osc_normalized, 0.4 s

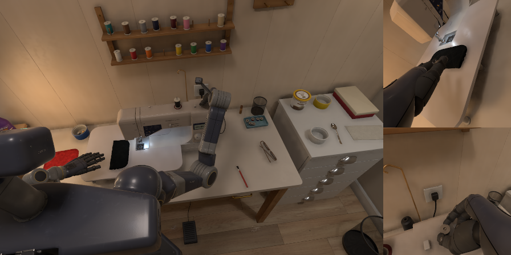R 553 -459 1056, 34 46 -82, 79 -62 -2, 6, tips 16 33 124, 15 63 125, 6 44 68, -10 42 60, -21 41 55. L 363 123 842, 15 -7 -99, -70 70 -15, 29, tips 56 -104 74, 27 -144 97, 4 -153 101, -18 -145 98, -40 -123 85. Base. Camera -173 -343 1749, 64 -5 -77, -12 -99 -4

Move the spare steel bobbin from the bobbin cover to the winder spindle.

[-0.005, -0.001, -0.011, 0.000, 0.000, 0.000, 1.00, 0.000, 0.000, 0.000, 0.000, 0.000, 0.000, 0.000, 0.000, 0.000, 0.000, 0.000, 0.000, 0.000, 0.000, 0.000, 0.000, 0.000, 0.000, 0.000, 0.000, 0.000, 0.39, 0.000, 0.000, 0.000, 0.000, 0.000, 0.000, 0.000, 0.000, 0.000, 0.000, 0.000, 0.000, 0.000, 0.000, 0.000, 0.000, 0.000, 0.000]
